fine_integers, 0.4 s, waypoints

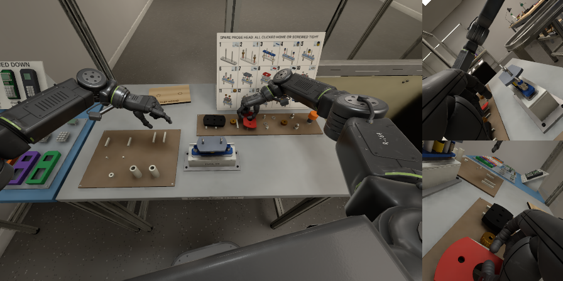R 573 -262 23, -17 27 -95, 24 94 22, 5, tips 14 25 91, 15 50 92, 5 36 55, -8 33 50, -17 32 46. L 518 61 133, -15 -40 -90, 32 84 -43, 46, tips 12 1 103, 13 -79 103, 5 -36 62, -8 -33 55, -18 -32 50. Base. Head -13 53. Camera 127 -17 535, 58 -13 -80, -23 -97 0
57300,-26238,2346,-3279,-28932,-3679,500,1436,2530,9061,1531,4951,9194,549,3628,5473,-813,3338,4961,-1726,3216,4569,51799,6062,13264,-5400,-29396,6632,4575,1225,55,10267,1303,-7947,10332,549,-3615,6192,-835,-3333,5496,-1796,-3237,4975,0,0,0,-2284,9311

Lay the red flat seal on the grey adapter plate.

54583,-22738,9685,-10213,-27368,-3484,0,1502,2973,8835,1624,4396,8928,547,3629,5464,-828,3360,4950,-1676,3205,4587,51769,6043,13282,-5399,-29401,6630,4561,1204,66,10250,1310,-7886,10329,550,-3616,6202,-845,-3338,5439,-1772,-3228,4966,11,-2,4,-2273,9299
